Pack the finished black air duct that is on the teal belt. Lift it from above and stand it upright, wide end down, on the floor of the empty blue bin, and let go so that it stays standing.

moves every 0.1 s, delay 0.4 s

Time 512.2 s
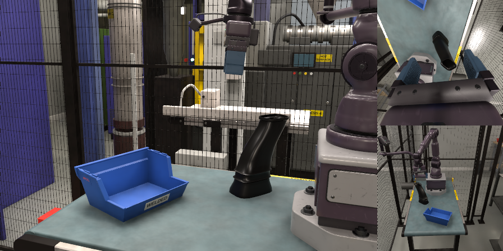C513 R531519461491600496506505600094e579436412

hold
R504501501499500502500
R509502502499499506500
R517504504497498511500
R524506505496498515500
R528508506495498517500
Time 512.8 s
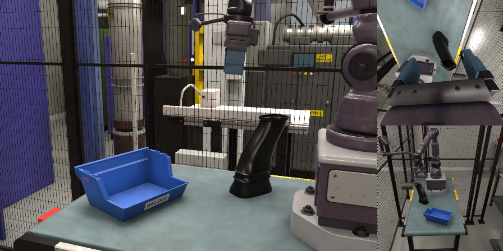C513 R531519461491599496506505600094e579436412

R529510506495498517500
R528511505495497517500
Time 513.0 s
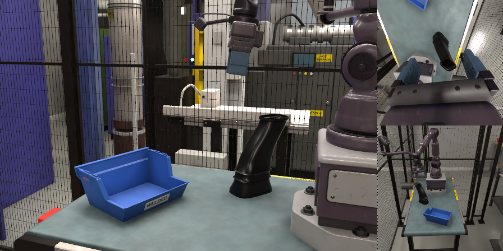C513 R533519461487599495505506600094e581436412

R527512504496497517500
R524514504496497518500
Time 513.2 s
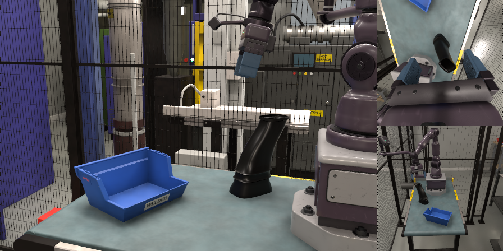C513 R540521463473596491502510599094e583436410

R520514503496497518500
R515515501496497517500
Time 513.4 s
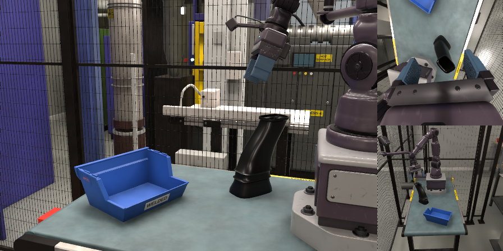C513 R546523464461591487499514599094e584436411

R510515500496497517500
R506513499496498515500
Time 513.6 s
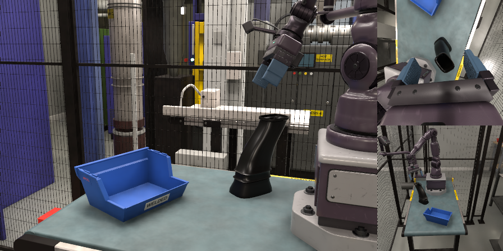C513 R552526465449584483495517598094e583436415

R501510498497499511500e493512528
R499507498498499507500
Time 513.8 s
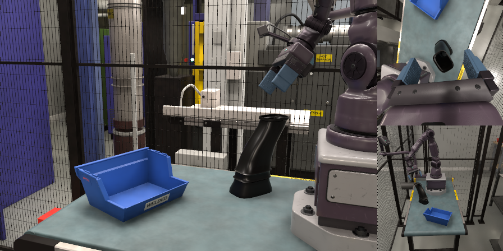C513 R556529465438576479491519598094e581437422

hold
hold
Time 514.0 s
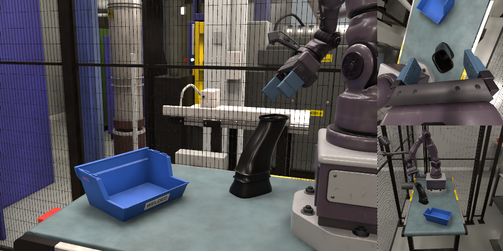C513 R557532465431569476487520597094e580440431

R499501499
R498506498
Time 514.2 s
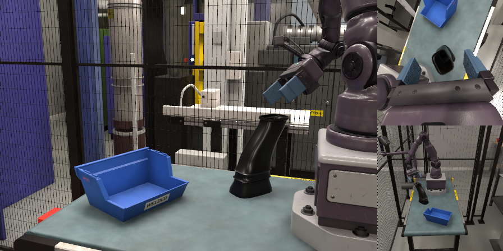C513 R558534465425562474485521596094e579442437

R497513496
R495520494
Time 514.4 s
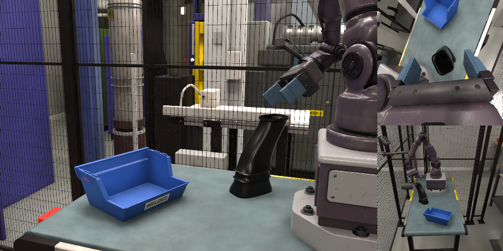C513 R558535465424559474484522596094e578443439

R494524494e490512519
R494523494e486514519
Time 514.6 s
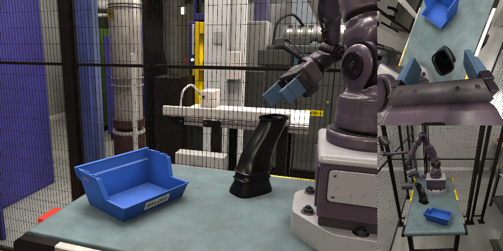C513 R558535464424560474484522596094e578443439

R495520495500501500491e488512516
R497514496
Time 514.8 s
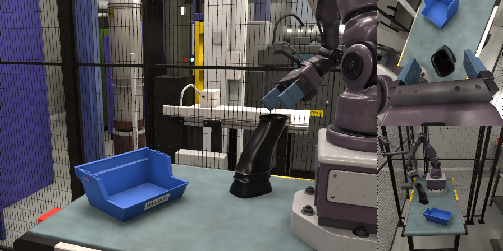C513 R557538464424560474484522596094e577444441

R498509497
hold
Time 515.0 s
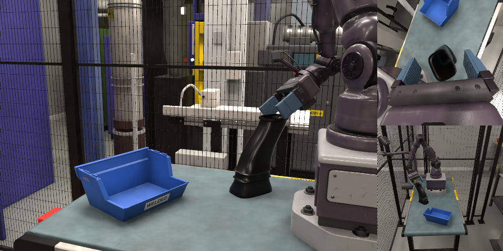C513 R555544462424559473484522596094e576447445

hold
hold
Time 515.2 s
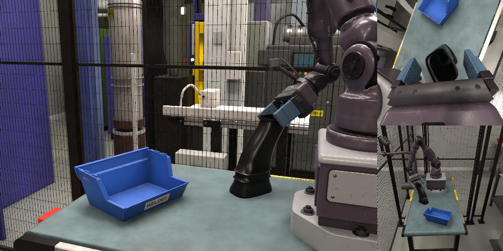C513 R554548461424559474484522596094e573450449

R500500500500500500460
R500500500500500500460
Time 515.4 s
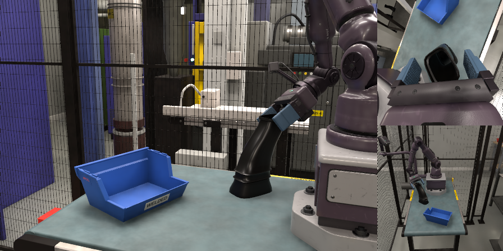C513 R554550460424559474484522596094e572451450

R500500500500500500460
R500500500500500500490
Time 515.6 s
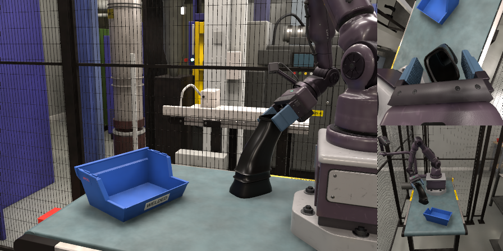C513 R554550460424559474484522596085e572451451

R500500500500500500490
R500500500500500500490
